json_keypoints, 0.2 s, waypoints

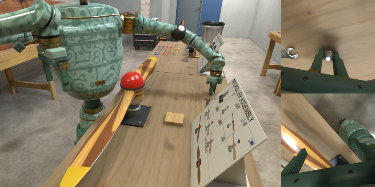R 391 -260 1168, 0 0 -100, -98 -18 0, 110. L 402 646 873, 0 0 -100, -17 99 0, 23. Base. Camera 1057 -399 1433, -72 53 -44, 59 81 0
{"right": {"points": [390.8, -260.3, 1287.9, 454.8, -248.6, 1168.1, 327.5, -272.1, 1167.7]}, "left": {"points": [402.1, 646.4, 993.1, 398.2, 667.7, 873.1, 405.5, 625.0, 873.1]}, "base": [0.0, 0.0, 0.000]}

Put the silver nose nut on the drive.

{"right": {"points": [390.8, -260.5, 1287.9, 454.9, -248.8, 1168.1, 327.5, -272.4, 1167.7]}, "left": {"points": [401.0, 640.1, 1009.0, 398.2, 656.6, 889.0, 403.4, 623.5, 889.0]}}
